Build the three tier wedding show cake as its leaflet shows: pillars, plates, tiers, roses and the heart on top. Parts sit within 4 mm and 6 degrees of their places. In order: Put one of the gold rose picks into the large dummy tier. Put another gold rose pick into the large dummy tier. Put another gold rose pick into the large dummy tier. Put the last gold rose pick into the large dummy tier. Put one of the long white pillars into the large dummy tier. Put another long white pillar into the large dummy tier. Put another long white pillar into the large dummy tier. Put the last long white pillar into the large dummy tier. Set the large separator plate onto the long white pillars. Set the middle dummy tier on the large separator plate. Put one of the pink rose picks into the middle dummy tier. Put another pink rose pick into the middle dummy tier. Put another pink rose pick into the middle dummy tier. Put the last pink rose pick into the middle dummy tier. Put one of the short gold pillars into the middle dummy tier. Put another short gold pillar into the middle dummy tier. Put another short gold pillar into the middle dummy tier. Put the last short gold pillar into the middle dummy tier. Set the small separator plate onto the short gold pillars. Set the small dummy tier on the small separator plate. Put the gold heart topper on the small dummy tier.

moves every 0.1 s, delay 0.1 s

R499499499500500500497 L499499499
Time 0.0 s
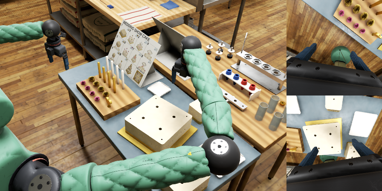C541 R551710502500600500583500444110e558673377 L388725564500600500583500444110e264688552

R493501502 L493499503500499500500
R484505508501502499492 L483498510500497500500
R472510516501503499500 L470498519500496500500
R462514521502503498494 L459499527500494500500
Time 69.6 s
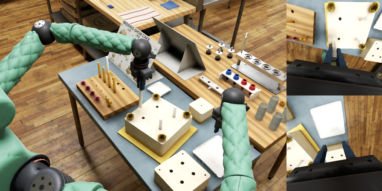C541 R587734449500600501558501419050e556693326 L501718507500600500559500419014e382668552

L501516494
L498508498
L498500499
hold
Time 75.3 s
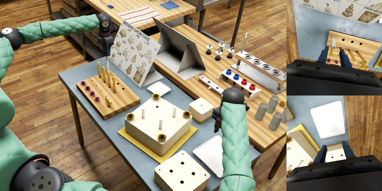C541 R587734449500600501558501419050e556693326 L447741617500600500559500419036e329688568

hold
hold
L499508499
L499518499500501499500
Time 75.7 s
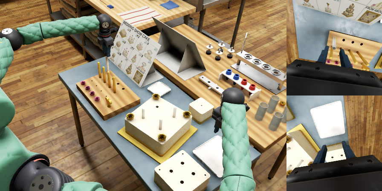C541 R587734449500600501558501419050e556693326 L446742617500600500559500419036e329688568

L498526499
L498527500
L498522500e509510501
L499515499e511507501
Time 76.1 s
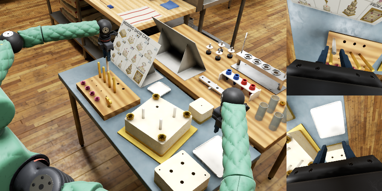C541 R587734449500600501558501419050e556693326 L446751617500600500558500419036e328693569

L499505499
L499502499
hold
L499499500500500500464
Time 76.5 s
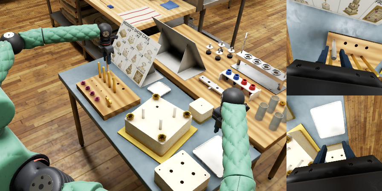C541 R587734449500600501558501419050e556693326 L447755617500600500558500419036e328694569

hold
L498498499
L498498499
L498496499
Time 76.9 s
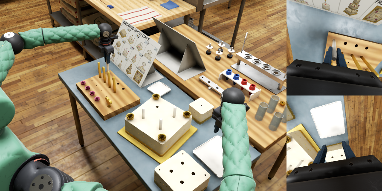C541 R587734449500600501558501419050e556693326 L446755617500600500558500419014e328694569

L499486500
L500473499
L503458495
L507452488e514481497
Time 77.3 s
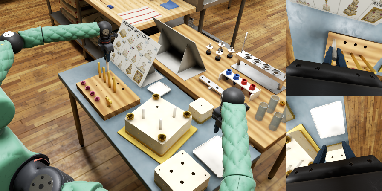C541 R587734449500600501558501419050e556693326 L447750617500600500558500419014e328692569

L518460475e521483497
L527473463e526489497
L533485456e531494497
L534488456e534496497
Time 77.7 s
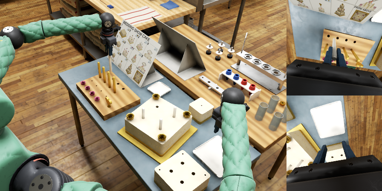C541 R587734449500600501558501419050e556693326 L454735608500600500558500418014e333685568

L534489455e535495496
L533488455
L534487453
L534488454e539496493
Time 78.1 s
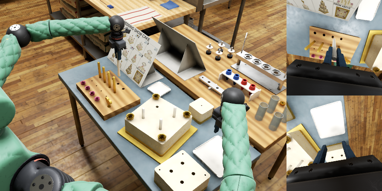C541 R587734449500600501558501419050e556693326 L468731590500600500558500419014e343681566

L534489455e540496492
L535488454e542495490
L534489455e542496489
L533488456e543495487
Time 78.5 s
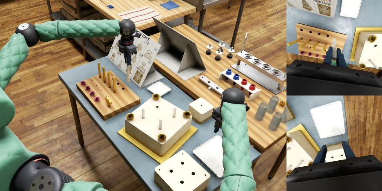C541 R587734449500600501558501419050e556693326 L483727571500600500558500419014e356678563

L534488455e543496486
L534488455e545496484
L533489455e545497483
L533489454e545498481
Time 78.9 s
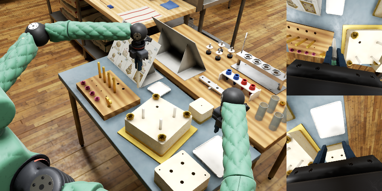C541 R587734449500600501558501419050e556693326 L498722553500600500558500419014e371674558

L534488453e547497478
L535488454e547498476
L532494457e544501477
L530502460e542505478
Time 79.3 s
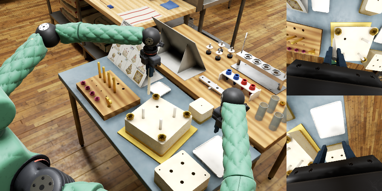C541 R587734449500600501558501419050e556693326 L513718534500600500558500419014e386671550

L519513474e531510485
L508519487
L500514497
hold
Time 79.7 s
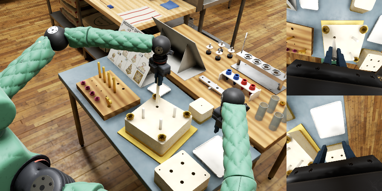C541 R587734449500600501558501419050e556693327 L522723523500600500558500419014e396673545

hold
hold
hold
hold
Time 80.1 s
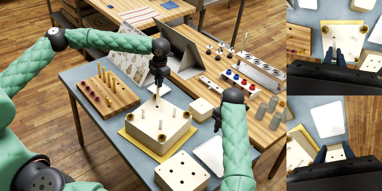C541 R587734449500600501558501419050e556693326 L522724522500600500558500419014e396673545

L499506501
L499513501
L499515500
L499512500501500499500
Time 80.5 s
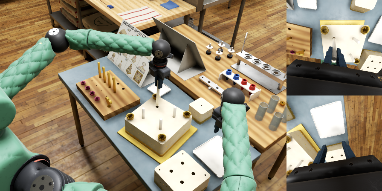C541 R587734449500600501558501419050e556693326 L522727523500600500558500419014e396675546

L498515499
L498520499e507514499
L498531500e507519500
L499537500e508523500
